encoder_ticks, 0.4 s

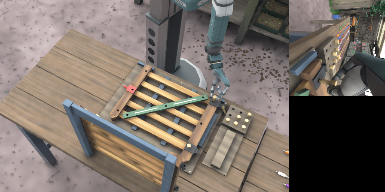R joints 32 56 120 -54 -60, 510 -305 97, 16 -71 -69, 98 20 2, 5, tips 15 33 124, 16 61 126, 6 45 62. Torso joints 797. Base. Camera 846 -1114 1397, -38 37 -85, 70 72 0
2411,2682,3418,1439,1369,5,15,33,124,16,61,126,6,45,62,797,0,0,2048

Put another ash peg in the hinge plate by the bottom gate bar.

2411,2695,3413,1425,1368,0,16,41,122,16,53,123,6,45,62,797,0,0,2048
